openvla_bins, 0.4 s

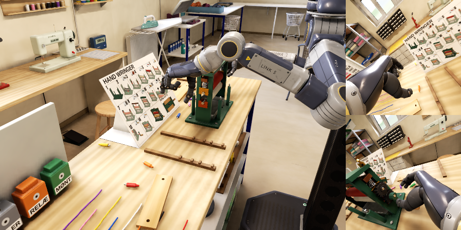R 276 -223 1429, -45 74 -49, -88 -27 40, 41, tips 14 19 124, 23 75 125, 6 75 125, -10 42 59, -22 40 54. L 5 -65 838, -24 80 54, 91 39 -17, 45, tips 15 -6 124, 15 -87 125, 7 -44 74, -10 -41 65, -22 -39 59. Base. Camera 600, 0 -88 -47

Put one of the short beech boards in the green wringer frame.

141 69 135 182 142 123 108 128 128 128 128 128 128 128 127 128 128 128 130 128 128 130 112 198 108 121 127 108 118 128 128 128 128 128 128 128 128 128 128 128 128 128 128 128 128 128 128
